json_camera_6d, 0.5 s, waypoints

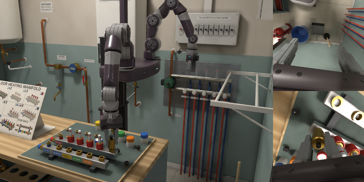R -113 228 1132, -1 96 28, -97 6 -24, 31. L 377 -135 1741, -1 96 28, 50 -24 83, 94. Base. Camera 1505, 0 -96 -28
{"right": {"position": [-0.113, 0.228, 1.132], "rotation": [0.250, 0.271, -0.929, -0.968, 0.064, -0.242], "gripper": 0.031}, "left": {"position": [0.377, -0.135, 1.741], "rotation": [-0.867, -0.144, 0.477, 0.498, -0.239, 0.834], "gripper": 0.094}, "base": [0.000, 0.000, 0.000]}

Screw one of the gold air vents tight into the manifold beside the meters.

{"right": {"position": [-0.113, 0.228, 1.132], "rotation": [0.247, 0.273, -0.930, -0.969, 0.063, -0.239], "gripper": 0.046}, "left": {"position": [0.376, -0.135, 1.741], "rotation": [-0.867, -0.144, 0.477, 0.498, -0.239, 0.834], "gripper": 0.094}, "base": [0.000, 0.000, 0.000]}
